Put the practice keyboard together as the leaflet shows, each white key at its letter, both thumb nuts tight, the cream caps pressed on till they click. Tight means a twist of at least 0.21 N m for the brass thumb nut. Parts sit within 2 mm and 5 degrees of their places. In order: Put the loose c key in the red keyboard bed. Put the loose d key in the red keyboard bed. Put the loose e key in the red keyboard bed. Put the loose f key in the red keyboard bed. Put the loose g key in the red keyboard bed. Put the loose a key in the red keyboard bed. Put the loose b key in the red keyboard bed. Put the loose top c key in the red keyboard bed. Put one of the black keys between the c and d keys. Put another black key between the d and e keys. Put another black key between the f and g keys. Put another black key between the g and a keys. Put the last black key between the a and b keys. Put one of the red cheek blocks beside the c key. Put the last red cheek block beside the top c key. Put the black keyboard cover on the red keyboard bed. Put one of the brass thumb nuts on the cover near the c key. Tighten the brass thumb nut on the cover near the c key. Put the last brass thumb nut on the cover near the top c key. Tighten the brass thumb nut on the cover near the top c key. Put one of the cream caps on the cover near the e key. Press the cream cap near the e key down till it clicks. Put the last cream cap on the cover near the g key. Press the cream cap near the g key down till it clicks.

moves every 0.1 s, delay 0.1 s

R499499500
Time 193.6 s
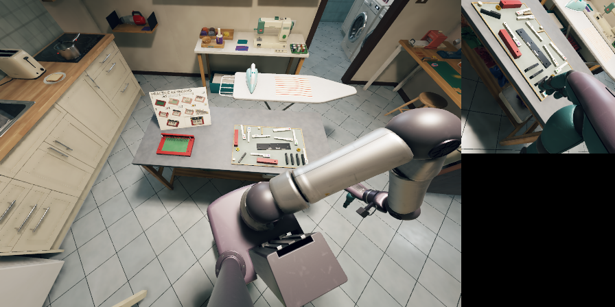C559 R624682300500600500467500594096t515488623i521606624m504606625r487607622l472604602e589560297 E480560

hold
Ri501500500r500489501l500498501
Ri502500500m501500500r500458494l502476507
Ri502500500m502500500r502437467l506446496
Rr503450448l507439468
Rr502477457l505462455
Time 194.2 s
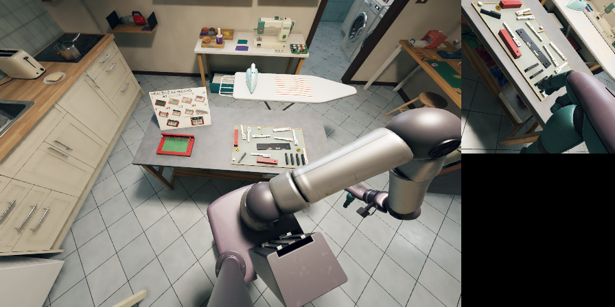C559 R624682300500600500467500594096t515488623i523605624m505606625r488562613l474576609e589560297 E480560

Rl501489465
Rl500500486
Rr500500498l501500497
Rr500500498l501500498
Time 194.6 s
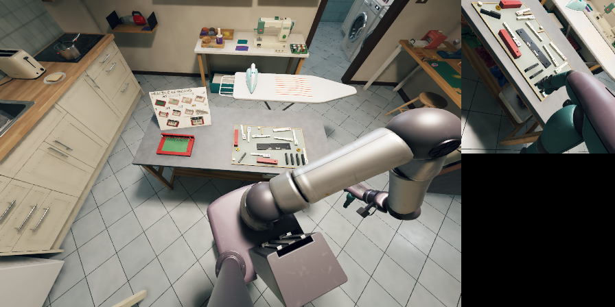C559 R624682300500600500467500594096t515488623i523606624m506606625r490539570l479538563e589560297 E480560

Rr500500498
Rr500500498l500500498
Re497501500
Rr500501499l500501499
Rr500501499e494503500
Rl500501499e493503500
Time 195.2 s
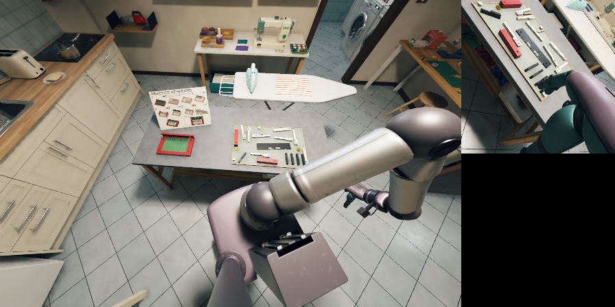C559 R624681300500600500467500594096t515488623i523606624m506606625r490539567l479539560e588559297 E480560

Rr500501499e492505500
Re492505500
Re492505500
Re491506500
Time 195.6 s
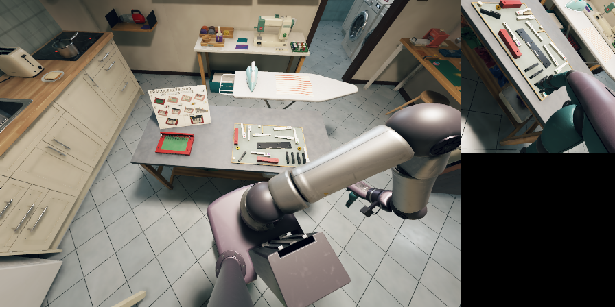C559 R624676300500600500467500594096t515488623i523606624m506606625r490540566l479539560e585557297 E480560

Re490507500
Re489508499
R499498500e488509499
Re487510499
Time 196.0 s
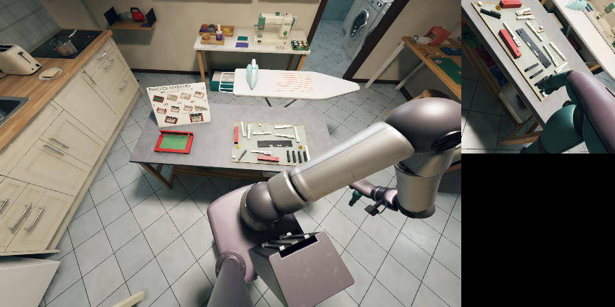C559 R624670300500600500467500594096t515488623i523606624m506606625r490540566l479539560e582554296 E480560

Re486511499
Re486512499
Re486513498
Re485514498
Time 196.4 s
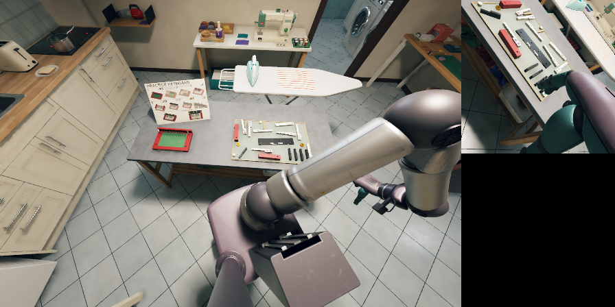C559 R624662300500600500467500594096t515488623i523606624m506606625r490540566l479539560e577549296 E480560

Re485515498
Re485515498
Re486515498
Re486515497
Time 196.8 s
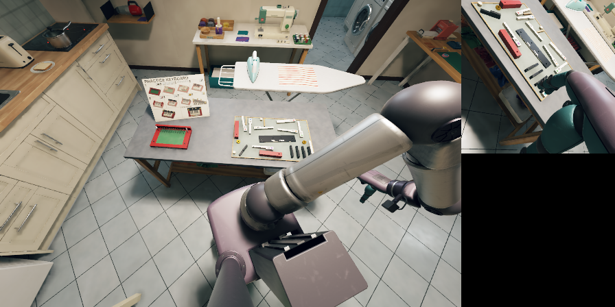C559 R624654300500600500467500594096t515488623i523606624m506606625r490540566l479539560e574545296 E480560

Re486516497
Re486517497
Re486518497
Re486518497
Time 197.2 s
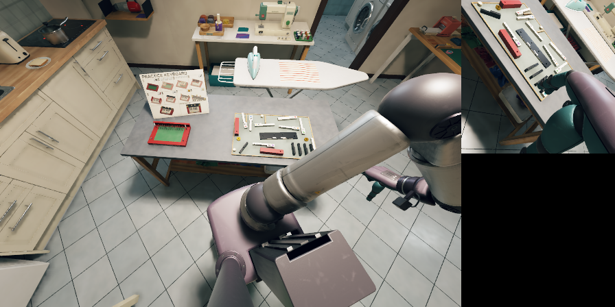C559 R624646300500600500467500594096t515488623i523606624m506606625r490540566l479539560e569542295 E480560

Re487519497
Re487519497
Re487519497
Re488520496
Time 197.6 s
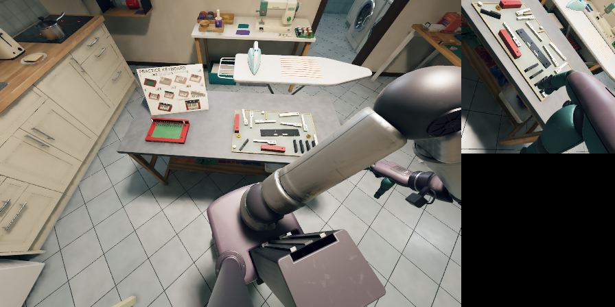C559 R624636300500600500467500594096t515488623i523606624m506606625r490540566l479539560e564539294 E480560

Re488520496
R499500500e488521496
Re489522497
Re489522497
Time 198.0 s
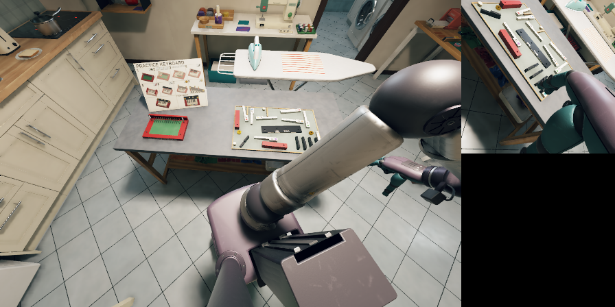C559 R624627300500600500467500594096t515488623i523606624m506606625r490540566l479539560e560537292 E480560

Re490522497
Re490522496
Re491523496
Re491523497
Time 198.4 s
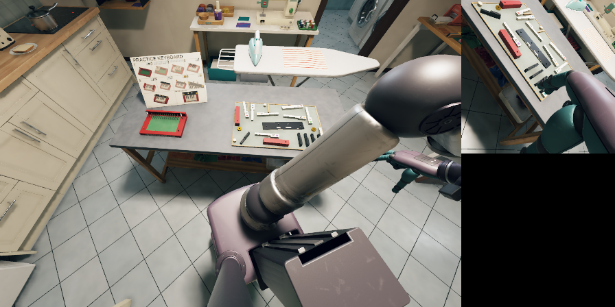C559 R624618300500600500467500594096t515488623i523606624m506606625r490540566l479539560e556535291 E480560

Re492523497
R499500500e492523497
Re493524497
Re493524497
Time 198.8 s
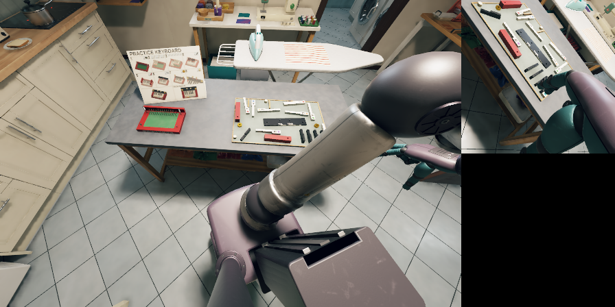C559 R624610300500600500467500594096t515488623i523606624m506606625r490540566l479539560e554533290 E480560

Re494522498
Re496520498
Re497517498
Re497516498
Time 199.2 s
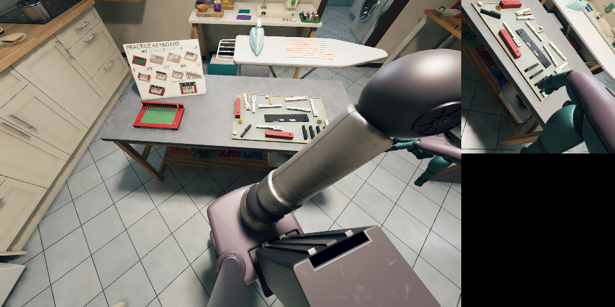C559 R624601300500600500467500594096t515488623i523606624m506606625r490540566l479539560e552532290 E480560

Re498514499
Re498513499
R499501500e499511499
Re499510499
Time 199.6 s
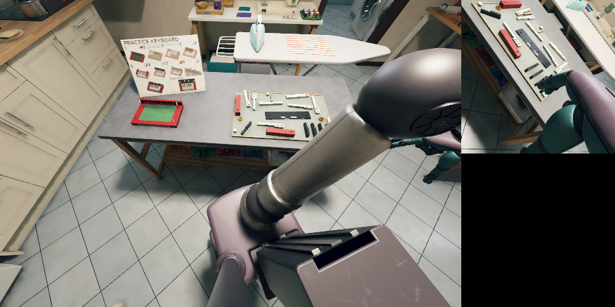C559 R624596300500600500467500594096t515488623i523606624m506606625r490540566l479539560e551532289 E480560

hold
Re500506500
hold
hold
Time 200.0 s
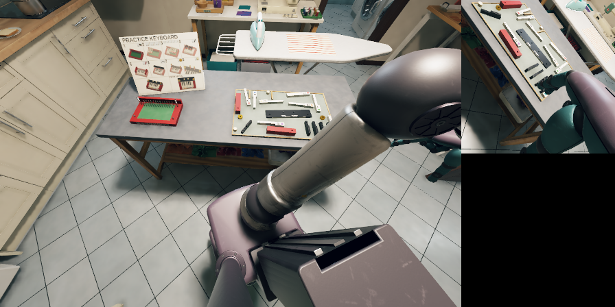C559 R624594300500600500467500594096t515488623i523606624m506606625r490540566l479539560e551531289 E480560

hold
hold
B503499496
B512497485
B524494469
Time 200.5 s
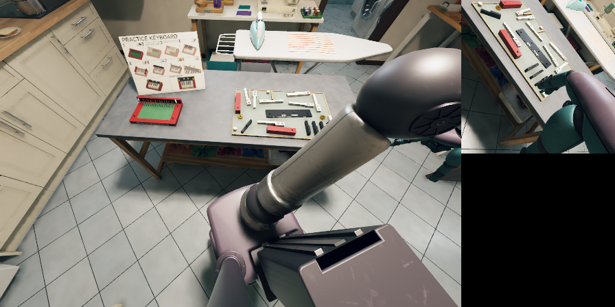C559 R624593300500600500467500594096t515488623i523606624m506606625r490540566l479539560e551531290 E480560

B537491453
R499500503 B546488441
B553485432
B556483428
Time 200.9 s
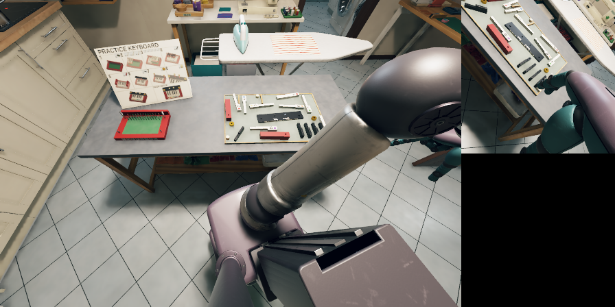C559 R624593300500600500467500594096t515488623i523606624m506606625r490540566l479539560e551531290 E480560

B556483428
B552485433
B545488441
B536490453
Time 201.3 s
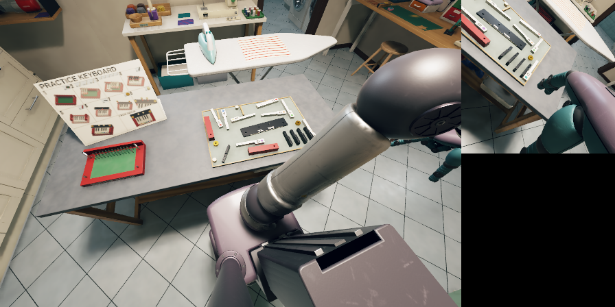C560 R624593300500600500467500594096t515488623i523606624m506606625r490540566l479539560e551531290 E480560

B525493467
B512497484
hold
hold
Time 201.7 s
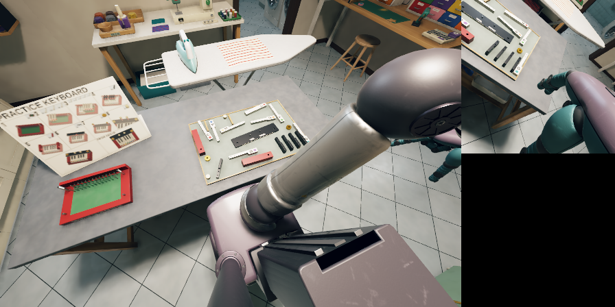C560 R624593299500600500467500594096t515488623i523606624m506606625r490540566l479539560e551531288 E480560

hold
hold
hold
hold
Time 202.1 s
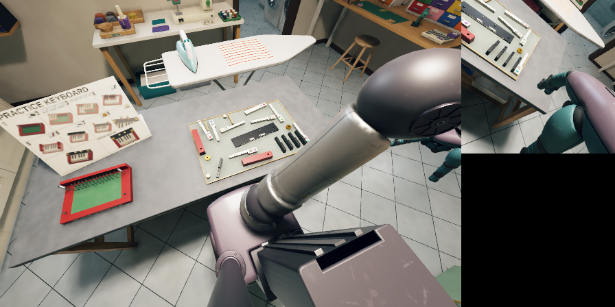C559 R624593300500600500467500594096t515488623i523606624m506606625r490540566l479539560e551531289 E480560

hold
R487503506500496500500t500509501i500488501m500491500
R474508514500492500500t500512501i500485501m500488500
R454514524500486500500t500513501i501487500m500488500
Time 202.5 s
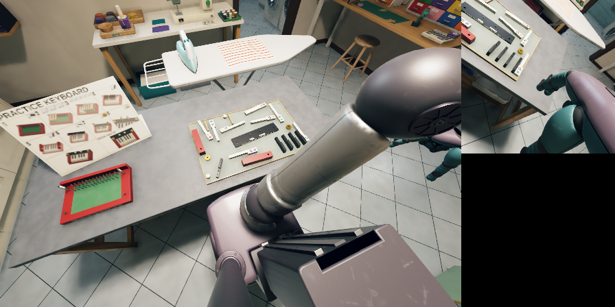C559 R621594301500600500464500593086t515496624i523594626m506598625r490540566l479539560e548531289 E480560

R439518532500482500500t500512500i501489500m500488500
R429521537500479501500t500513500i500488500m500488500
R425522539500477501500t500512500i500495500m500488500
R424523539500476501500t500505500i500495500m501495500
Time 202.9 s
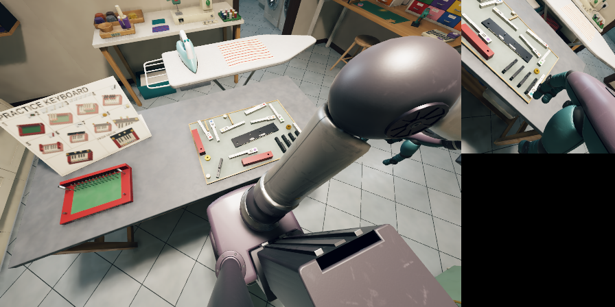C559 R600601313499600500444500583057t515511624i524581625m506583625r490540566l479539560e535527285 E480560

R424523539500476501500t500503500i500498500m501496500
R425523538500477501500t500505500i500495500r500500499
R425523538500477501500t500502500i500499500m500498500r500499500
R425523538500477501500t500506499i500497499m500496499r500500499l500500499
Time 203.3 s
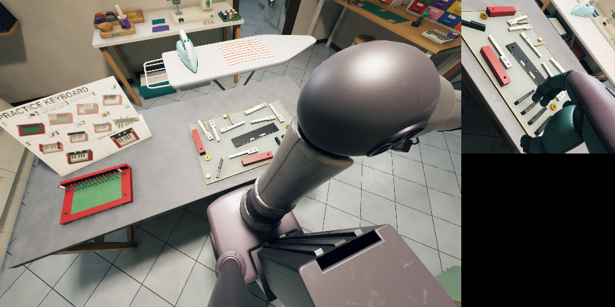C559 R579607325499600499426500568049t515515624i524578625m507580625r490540566l479539560e527526281 E480560

R425523539500477501500t500499500i500501500m499500500r500500501l501500500
R425523539501477501500t500498500m500501500r500501500
R425523539501477501500r500500501l500500501
R425523539501477501500i500501500
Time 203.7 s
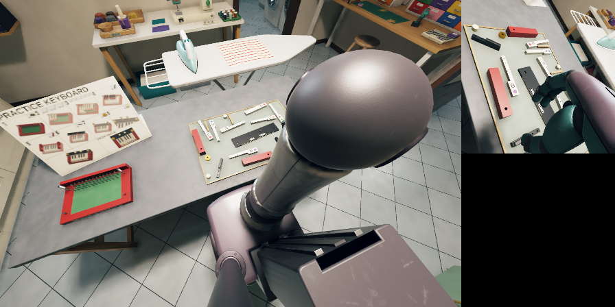C559 R551616340499600499410499543049t515515624i524579625m506579625r490541566l479539560e523526277 E480560

R425523538501477501500
R425523539501477502500
R425523539501477502500r500500499
R426523540501477502500
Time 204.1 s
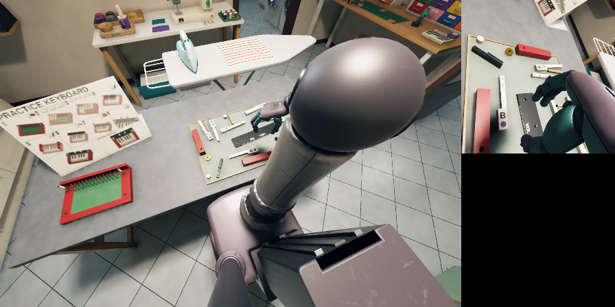C559 R530623351498600498402499521050t515515624i524579625m507580625r490540567l478539560e525526282 E480560

R425523540501477501500e510509550
R425523540501477501500
R425523539501477502500
R425523540501477502500
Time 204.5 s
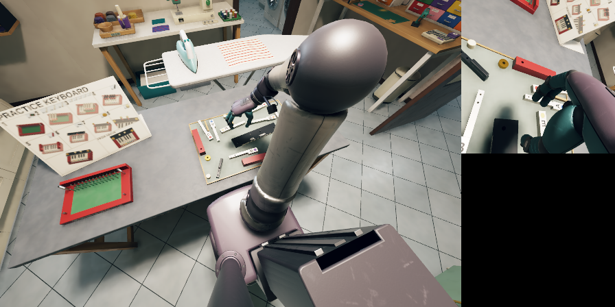C559 R505631364498600498400498494050t515514624i524579625m507580625r490540566l478539560e528528297 E480560

R425523540501478502500
R425523540501478502500
R428522538502478502500
R438519533502481502500
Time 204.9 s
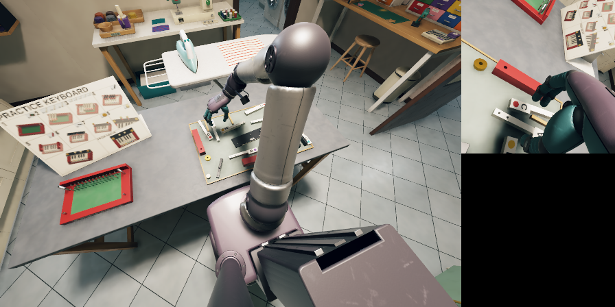C560 R478639379497600497406496465050t515514624i524579625m507580625r490540566l478539560e524540324 E480560

R451515525501485502500
R471509515501491501500
R486504507
hold
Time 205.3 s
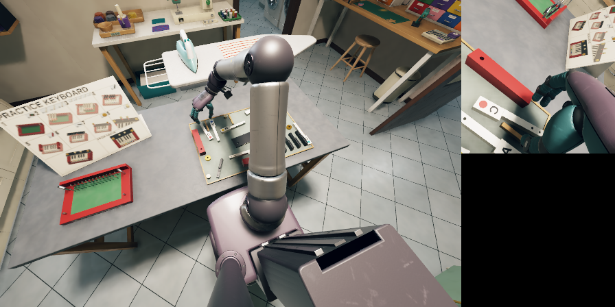C560 R465643386497600498412496453050t515514624i524579625m507580625r490540566l478539560e518547333 E480560

hold
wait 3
R502499499
hold
hold
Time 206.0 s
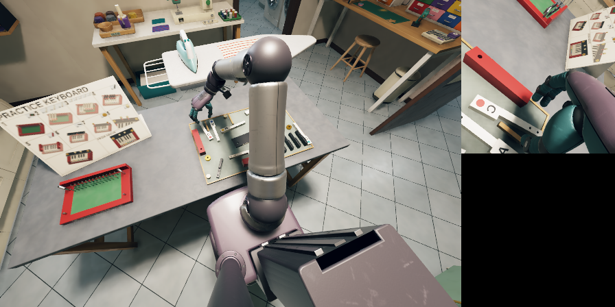C560 R465643386496600498412496453050t515514624i524579625m507580625r490540566l478539560e518547334 E480560

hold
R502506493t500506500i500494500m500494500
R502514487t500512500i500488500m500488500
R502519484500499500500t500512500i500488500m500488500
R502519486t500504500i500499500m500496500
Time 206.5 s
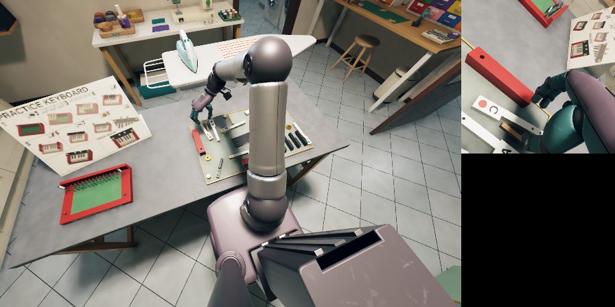C560 R466645385496600498412496453039t515520624i524574625m507574625r490540566l478539560e518547333 E480560

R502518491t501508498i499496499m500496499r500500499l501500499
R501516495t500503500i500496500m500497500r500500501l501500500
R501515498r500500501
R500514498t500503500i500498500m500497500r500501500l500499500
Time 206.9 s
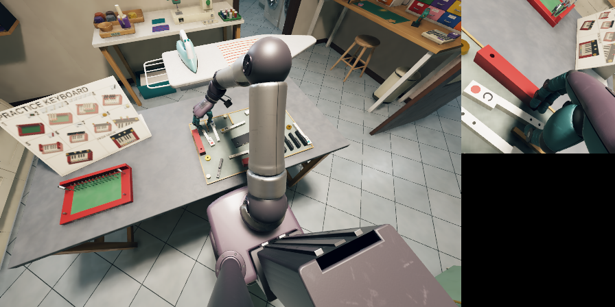C560 R466652381496600498412496452022t516529624i524566625m507566625r490540566l479539560e518548335 E480560

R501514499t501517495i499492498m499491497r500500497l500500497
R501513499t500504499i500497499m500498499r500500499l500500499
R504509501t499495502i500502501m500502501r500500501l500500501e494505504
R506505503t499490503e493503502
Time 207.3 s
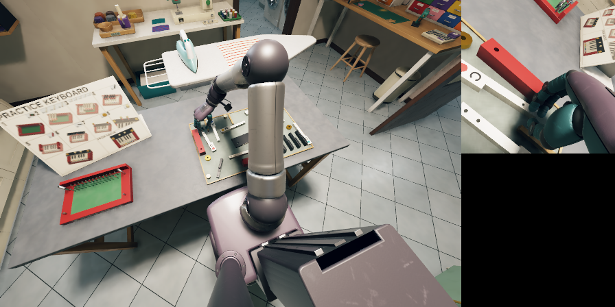C560 R466657381496600498412496452008t516537622i523560624m506561624r490540565l479539558e517550337 E480560

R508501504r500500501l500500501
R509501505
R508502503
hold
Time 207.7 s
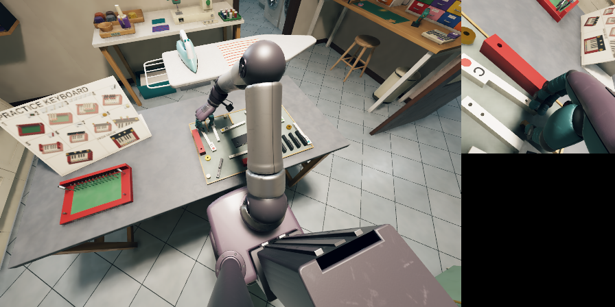C560 R468657382496600498412495452020t515529624i523565626m506564625r490540566l479539560e516550337 E480560

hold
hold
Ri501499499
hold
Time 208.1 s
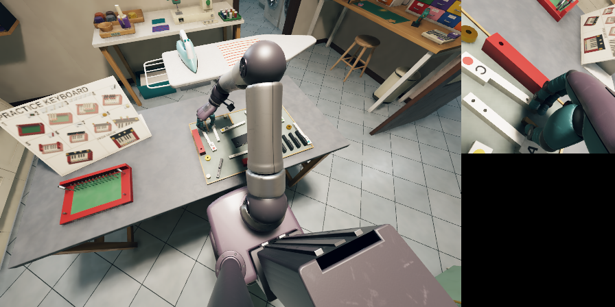C560 R469657383496600498412495452020t515529624i523565626m506564625r490540566l479539560e516551337 E480560

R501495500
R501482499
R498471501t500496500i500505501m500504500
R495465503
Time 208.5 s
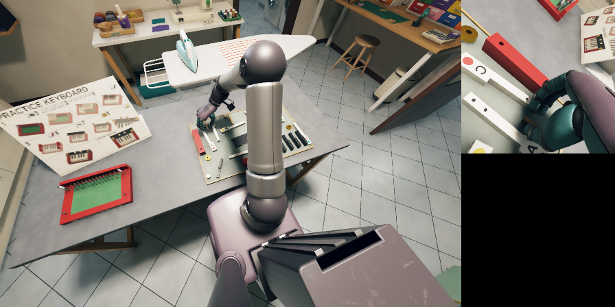C560 R469655383496600498412496452020t515529624i524564625m506564625r490540566l479539560e516549335 E480560

R493471504t500497500
R495482503i500501500
hold
hold
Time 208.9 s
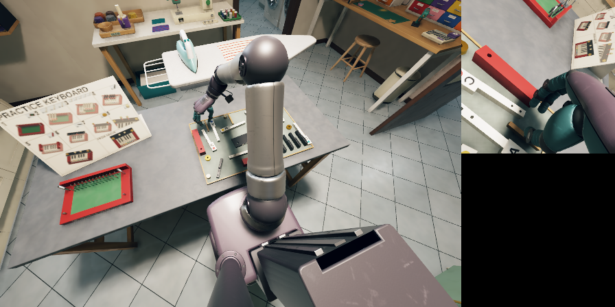C560 R467646384496600498412496452028t515526624i524568625m506568625r490540566l479539560e515547333 E480560

hold
hold
R502499484500501500500t501504500i499498500m500498500
R504500469500502500500t501508498i499496499m500496499r500500498l500500498
R506499456500503500500t500503500i500499500m500499500r500500499l501500500
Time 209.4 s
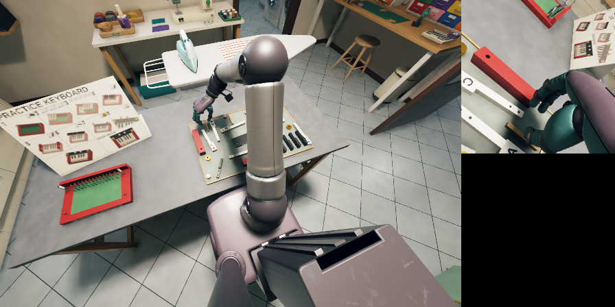C560 R467646382496600498412496452025t515527624i524567625m506567625r490540566l479539560e516545330 E480560

R507499455500503500500t500498500i501500500r500500501e509479472
R505499467i500501501r500500501l500500501
R503500482
hold
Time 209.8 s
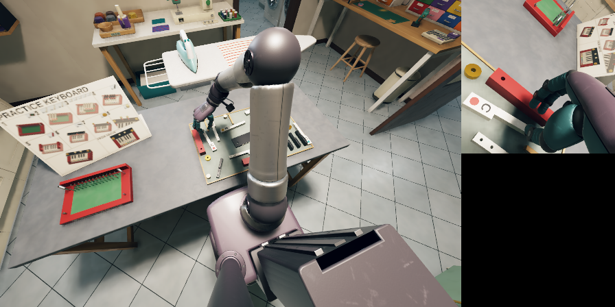C559 R468646369496600498411496455024t515528624i524567626m506566625r490540566l479539560e518539323 E480560

hold
hold
R506507493i500498499
R510514487t500505499i500496499m500498499r500500499l501500499
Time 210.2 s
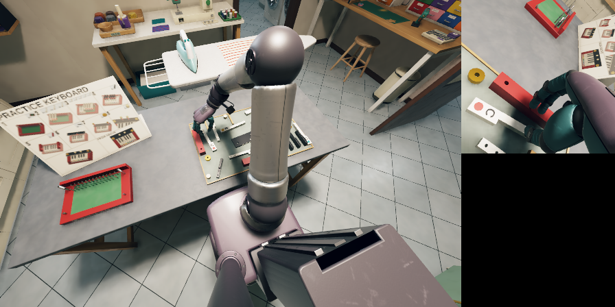C560 R468646369496600498411496455024t515527624i523567626m506566625r490540566l478539560e518539323 E480560

R510519487t500500501i500499500m500499500r499500500l501500500
R507518491t500505499i500498499m500498499r500500499l500500499
R504518495t501509498i500495499m500495499r500500497l500500498
R502517498t499500500i500501500m500499500r500500501l500500501
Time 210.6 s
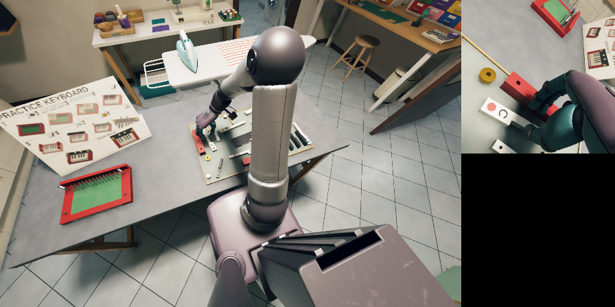C560 R471652365496600498411496455018t515531624i523563625m506565625r490540565l479539559e518540324 E480560

R501517498t500496501i500502501m500501501l500500501
R501516499r500500502
R503511500
R505506502
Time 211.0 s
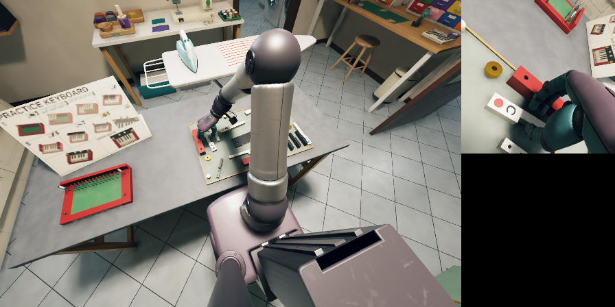C560 R471657365496600498411496455020t515529624i523564625m506564625r490540566l478539560e518542327 E480560

R506502503
R507500503
hold
hold
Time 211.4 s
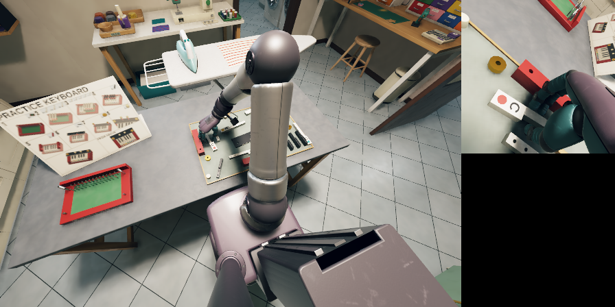C560 R473659366496600498411496455021t515529624i523564625m506565625r490540566l478539560e519543328 E480560

hold
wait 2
R498499502
R496499505
R494499507
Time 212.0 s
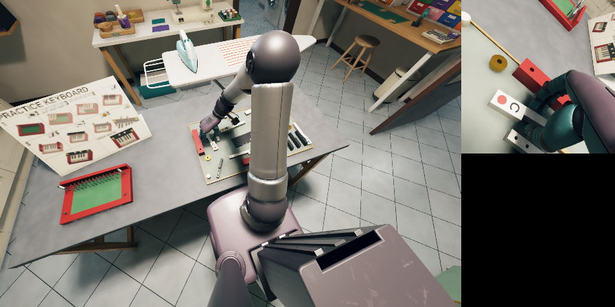C560 R473659366496600498411496455021t515529624i523564625m506565625r490540566l478539560e519543328 E480560

R494500508
R495501507
R496503505t500505500i500495500m500495500
R498502503501500501500
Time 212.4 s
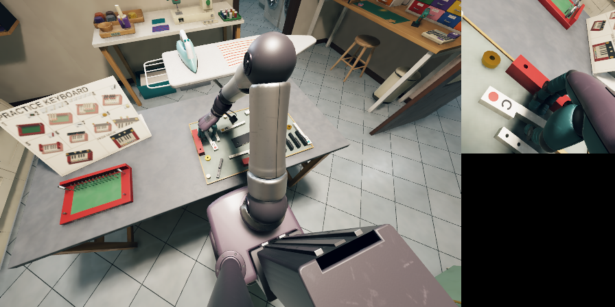C560 R471659369496600498411496455021t515529624i523564625m506564625r490540566l478539560e517544330 E480560

R499502501t500505500i500495500m500495500
Ri500498499m500499499
Rt500509497i499495498m500496498r500500498l501500499
Rt501517494i499492497m499493497r500500497l501500497
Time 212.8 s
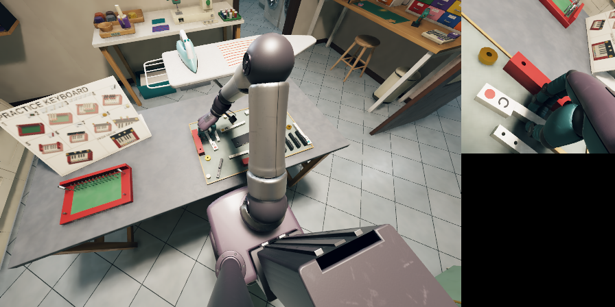C560 R470659370496600499411496455011t515533625i524559625m506560625r490540566l478539560e517545330 E480560

Rt502518493i499491497m499492496r500500497
Rm499491496r500500497l501500497
Rt502517494i498491497r500500497l501501497
Rr500500497
